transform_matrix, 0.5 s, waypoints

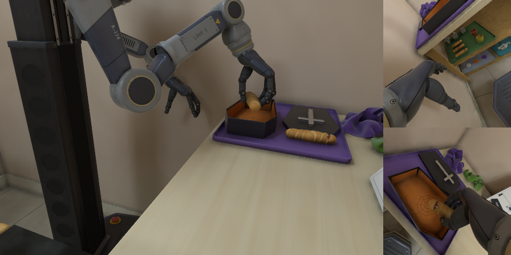R 461 45 893, -12 -2 -99, 98 14 -12, 29, tips 15 24 124, 21 67 126, 4 68 125, -13 68 121, -28 66 109. L 209 260 762, 0 0 -100, -100 9 0, 96, tips 15 12 123, 21 -106 124, 4 -106 125, -13 -107 122, -28 -104 102. Base. Camera 423 -705 1102, -16 91 -38, 98 18 2
right matrix: -0.136 0.983 -0.120 0.461 0.991 0.135 -0.016 0.045 0.000 -0.121 -0.993 0.893; gripper: 0.029; thumb: 0.015 0.024 0.124; index: 0.021 0.067 0.126; middle: 0.004 0.068 0.125; ring: -0.013 0.068 0.121; little: -0.028 0.066 0.109
left matrix: -0.085 -0.996 -0.004 0.209 -0.996 0.085 0.000 0.260 0.000 0.004 -1.000 0.762; gripper: 0.096; thumb: 0.015 0.012 0.123; index: 0.021 -0.106 0.124; middle: 0.004 -0.106 0.125; ring: -0.013 -0.107 0.122; little: -0.028 -0.104 0.102
base: 0.000 0.000 0.000

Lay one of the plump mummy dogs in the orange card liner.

right matrix: 0.089 0.988 -0.123 0.448 0.996 -0.089 0.010 0.068 -0.001 -0.124 -0.992 0.888; gripper: 0.014; thumb: 0.016 0.037 0.121; index: 0.020 0.060 0.124; middle: 0.004 0.067 0.125; ring: -0.013 0.066 0.121
left matrix: -0.085 -0.996 -0.003 0.209 -0.996 0.085 0.001 0.260 0.000 0.003 -1.000 0.762
